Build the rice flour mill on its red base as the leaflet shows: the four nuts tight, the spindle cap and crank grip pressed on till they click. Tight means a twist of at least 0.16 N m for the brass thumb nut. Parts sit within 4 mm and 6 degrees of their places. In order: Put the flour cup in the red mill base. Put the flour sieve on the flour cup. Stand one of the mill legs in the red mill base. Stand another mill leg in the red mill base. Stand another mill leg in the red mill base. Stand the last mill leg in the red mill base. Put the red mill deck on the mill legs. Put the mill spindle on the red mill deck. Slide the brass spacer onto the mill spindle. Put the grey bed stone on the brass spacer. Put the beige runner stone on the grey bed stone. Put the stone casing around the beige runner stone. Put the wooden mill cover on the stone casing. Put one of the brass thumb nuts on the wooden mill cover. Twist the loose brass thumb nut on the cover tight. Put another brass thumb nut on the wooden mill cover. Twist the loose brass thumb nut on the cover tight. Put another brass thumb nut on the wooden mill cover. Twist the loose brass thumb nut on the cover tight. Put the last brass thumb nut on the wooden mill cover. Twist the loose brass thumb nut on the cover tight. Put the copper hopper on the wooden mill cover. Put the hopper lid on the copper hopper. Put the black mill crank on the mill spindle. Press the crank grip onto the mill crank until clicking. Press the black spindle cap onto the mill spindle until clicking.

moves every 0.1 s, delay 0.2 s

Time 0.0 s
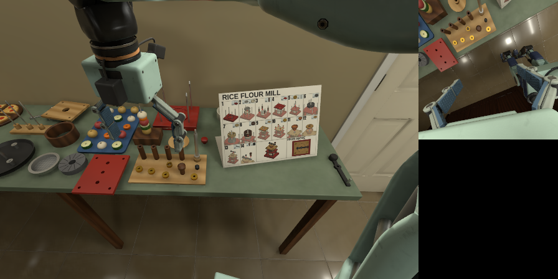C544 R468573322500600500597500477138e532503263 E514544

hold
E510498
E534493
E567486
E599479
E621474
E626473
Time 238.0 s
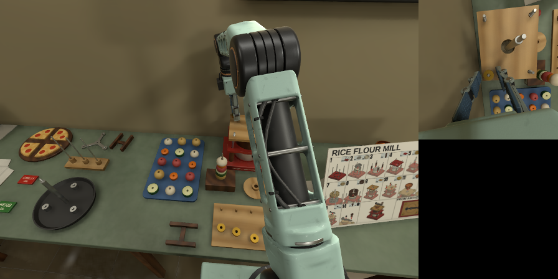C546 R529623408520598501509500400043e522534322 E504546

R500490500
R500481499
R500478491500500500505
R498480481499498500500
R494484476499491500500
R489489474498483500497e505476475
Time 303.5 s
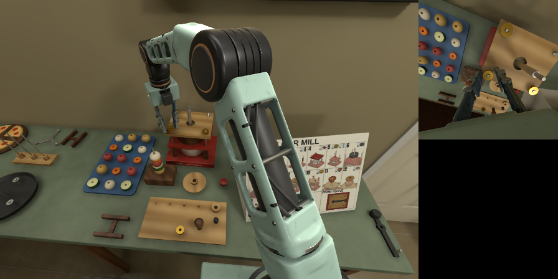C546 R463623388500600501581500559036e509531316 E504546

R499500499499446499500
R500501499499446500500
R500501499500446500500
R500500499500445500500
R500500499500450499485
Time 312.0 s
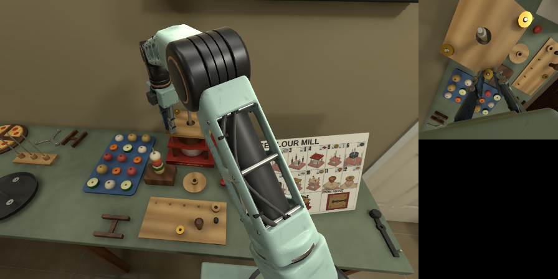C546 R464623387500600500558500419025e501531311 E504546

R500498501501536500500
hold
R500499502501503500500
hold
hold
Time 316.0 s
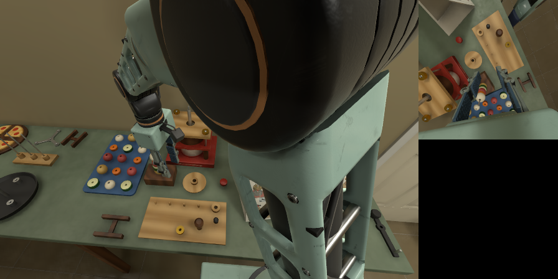C546 R472620335510600499469502405045e509508275 E504546

R506550464498489497500
R506551467498489497500
R505545472498491497500
R504539477499493498500
R503529484499494499500
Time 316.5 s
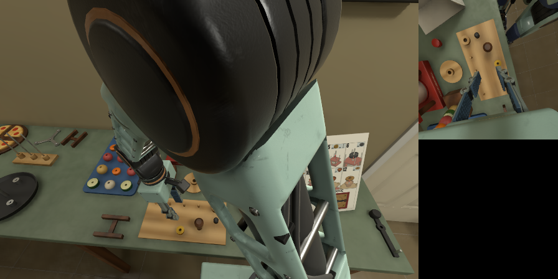C546 R475648314517598499490501401045e502510274 E504546

R502518490499496499500
R501509495
hold
hold
hold
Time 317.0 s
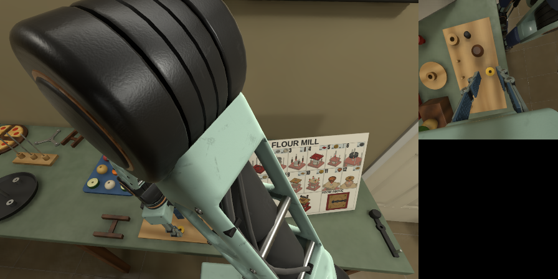C546 R476659307520598499497500400045e493515276 E504546

R500510498500500501500
R500519496501500502500
R500521498
R500517499
R500510500
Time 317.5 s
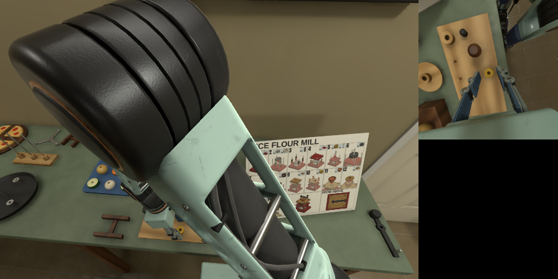C546 R476665306518598500497500400045e490517277 E504546

hold
hold
R500500500500500500469
hold
hold
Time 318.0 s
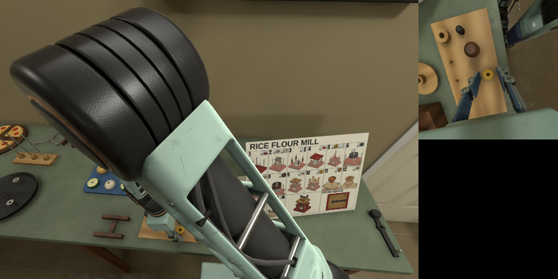C546 R476668307518598500497500400045e487520279 E504546

hold
hold
hold
R500498500
R500491500
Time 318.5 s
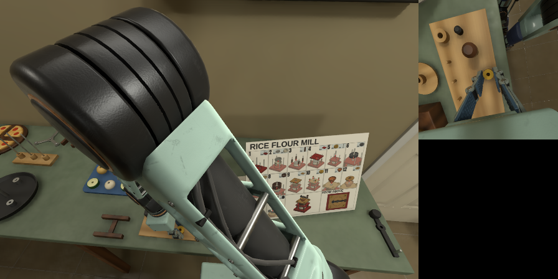C546 R476668307518598500497500400027e487520279 E504546

R500483500
R500480500
R500482500
R500490500
R500497500
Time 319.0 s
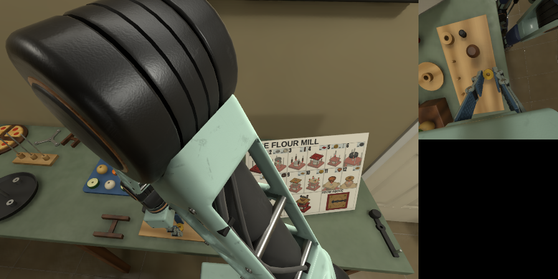C546 R476661307518598500497500400027e491516276 E504546

hold
hold
R501493504500494500500
R502485509500487500500
R504475515500480500500
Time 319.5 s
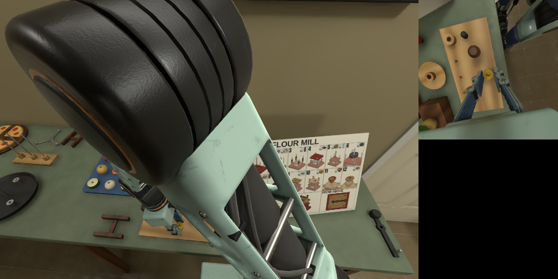C546 R476659307518598500498500400027e493515275 E504546

R505469521500474500500
R506465527500469500500
R507464531500465499500
R508465533500463499500
R508467535501463499500
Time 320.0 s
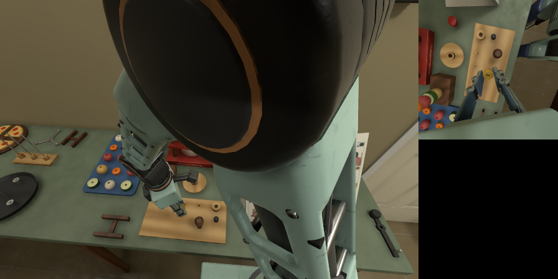C546 R479644318515598508544501410027e506508273 E504546

R509470536501464499500
R509473538500464500500
R509476539500464500500
R509478540501464499500
R510481541501463499500
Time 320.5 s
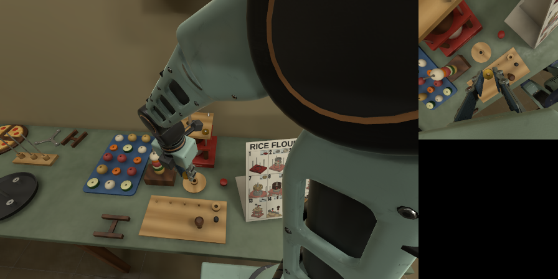C546 R484626338506598517591501459027e520504271 E504546

R511483543501463500500
R511486544501464500500
R511487545501463499500
R511490546500463499500
R512492547500464500500
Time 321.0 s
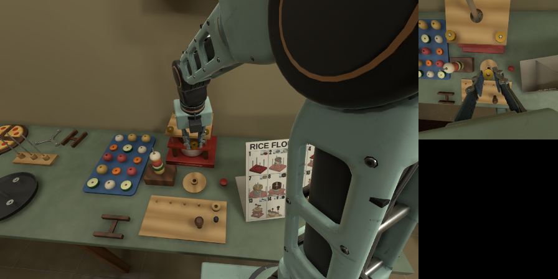C546 R490617361494598518596501528027e524505278 E504546

R512494549501463501500e502516538
R512496549501463500500
R512498550501464500500
R512500551501464500500
R511501547501467501500
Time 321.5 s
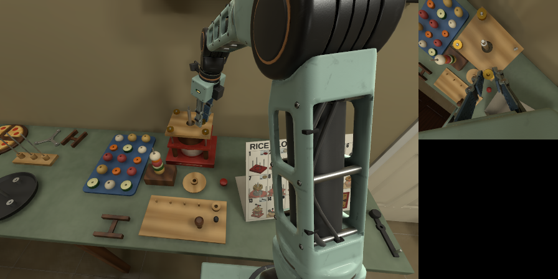C546 R496612388485598509556501583027e525513298 E504546

R509500540501472501500
R507500530502480500500
R505500519502487500500
R502499509501493500500
hold
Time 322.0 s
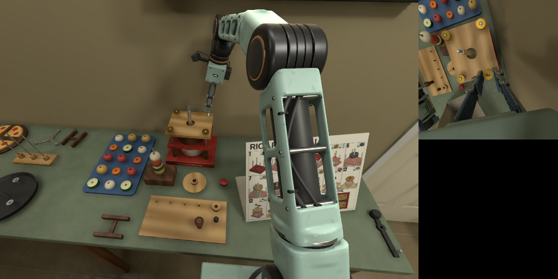C546 R502613408481598501508501600027e529531321 E504546

hold
hold
R500507502501500500500
R499514504
R499515503
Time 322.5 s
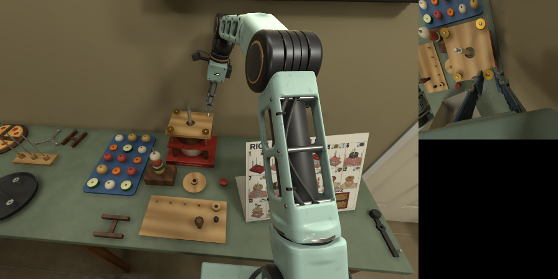C546 R502613410481598501504500600027e530534324 E504546

R500513501
R500511500
R500510500
R500509500
R500508500500503500500
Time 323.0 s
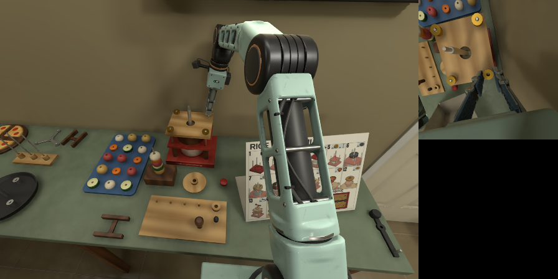C546 R502620411481598501504499600027e530536326 E504546

R500505500500522500500
R500502500501542500500
R500502499500552500500
R500501500500552500500
R499501500500552500500
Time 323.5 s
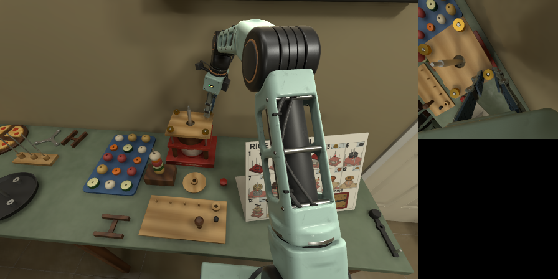C546 R502623411483598510545499589027e528532323 E504546

R499501500500553501500
R499500500500553501500e470501491
R499500500500553501500
R499500500500553501500
R499499500500553501500
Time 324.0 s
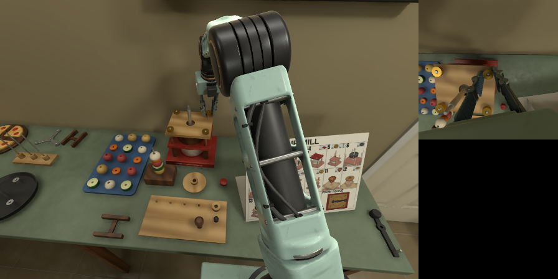C546 R501623411498598520599500510027e514528314 E504546

R499499500501552501500
R499499500501552501500
R498499500502553501500
R498498500502553501500
R498498500502553501500
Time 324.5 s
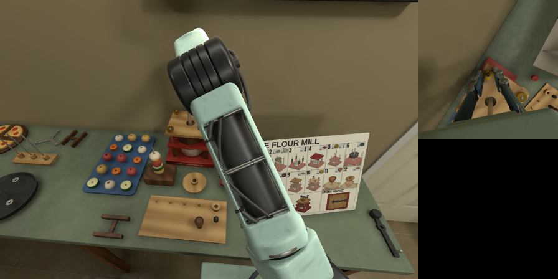C546 R501623410515598511562499422027e500537316 E504546

R498498500502548501500
R498498500502530501500
hold
R498498499501501500500
hold
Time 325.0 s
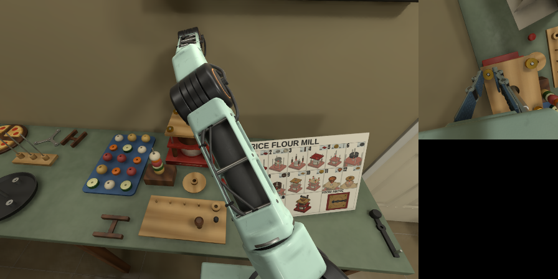C546 R501623411519598498489500401027e498550325 E504546

hold
R498498500500479501514
R499497500500457500509
R501497499500449500500
R502499500500448500500e505471481
